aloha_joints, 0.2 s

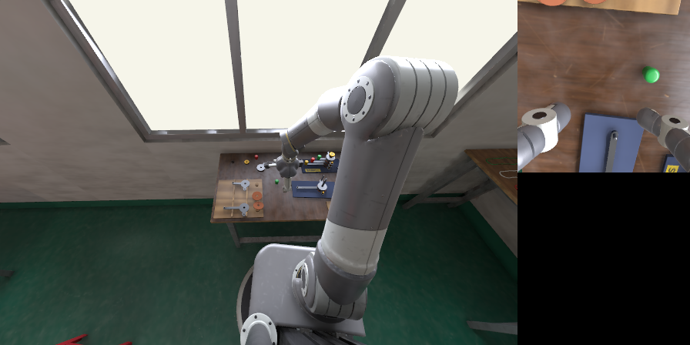R joints 2 24 15 123 -21 40 2, 493 86 881, 0 0 -100, 99 15 0, 64, tips 0 -44 175, 30 125 157, 0 43 178, -30 124 157. Torso joints 735. Base. Camera 13 164 1595, 59 6 -81, 10 -100 0
[0.031, 0.418, 0.261, 2.140, -0.375, 0.704, 0.035, 0.42, 0.000, -0.044, 0.175, 0.030, 0.125, 0.157, 0.000, 0.043, 0.178, -0.030, 0.124, 0.157, 0.735, 0.000, 0.000, 0.000]

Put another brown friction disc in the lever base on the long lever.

[-0.049, 0.423, 0.224, 2.142, -0.349, 0.691, 0.224, 0.42, 0.000, -0.045, 0.175, 0.030, 0.124, 0.157, 0.000, 0.042, 0.178, -0.030, 0.124, 0.158, 0.735, 0.000, 0.000, 0.000]
